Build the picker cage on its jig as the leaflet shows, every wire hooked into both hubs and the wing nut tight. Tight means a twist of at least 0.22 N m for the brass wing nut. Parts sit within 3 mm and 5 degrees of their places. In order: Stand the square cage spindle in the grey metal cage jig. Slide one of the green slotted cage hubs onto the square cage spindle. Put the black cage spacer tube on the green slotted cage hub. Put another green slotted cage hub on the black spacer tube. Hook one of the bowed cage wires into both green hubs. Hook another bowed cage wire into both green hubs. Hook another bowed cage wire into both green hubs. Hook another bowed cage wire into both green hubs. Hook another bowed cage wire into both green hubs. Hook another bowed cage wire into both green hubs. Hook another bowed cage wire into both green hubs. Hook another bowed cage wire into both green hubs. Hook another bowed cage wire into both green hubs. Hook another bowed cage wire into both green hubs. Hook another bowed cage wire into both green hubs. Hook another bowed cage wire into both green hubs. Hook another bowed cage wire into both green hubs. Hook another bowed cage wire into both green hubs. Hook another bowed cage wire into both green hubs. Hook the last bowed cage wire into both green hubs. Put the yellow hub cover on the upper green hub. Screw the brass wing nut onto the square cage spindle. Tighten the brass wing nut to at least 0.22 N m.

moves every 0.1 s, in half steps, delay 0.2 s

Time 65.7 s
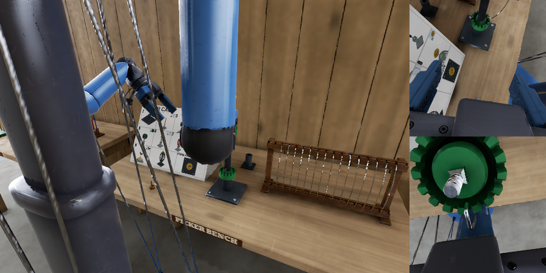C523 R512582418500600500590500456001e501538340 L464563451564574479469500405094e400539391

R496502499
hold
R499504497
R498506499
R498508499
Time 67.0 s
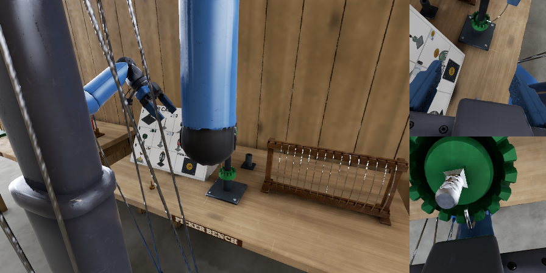C523 R511586418500600500590500456001e501538339 L464563451564574479469500405094e400539391

hold
hold
hold
R501500503
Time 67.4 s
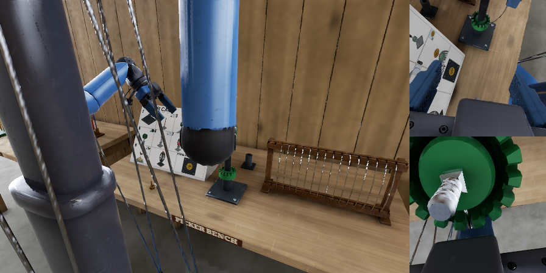C523 R511588417500600500590500456001e501538339 L464563451564574479469500405094e400539391

R501502503
hold
hold
R500502500500500500514
R500502500500500500508
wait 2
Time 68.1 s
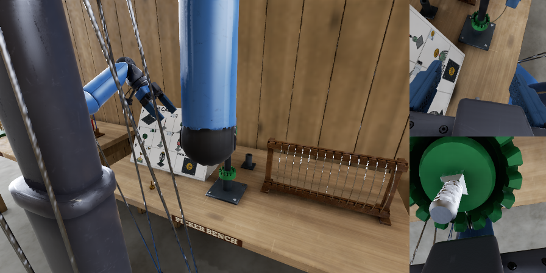C523 R511588418500600500590500456001e501538339 L464563451564574479469500405094e400539391

hold
R500500500
hold
hold
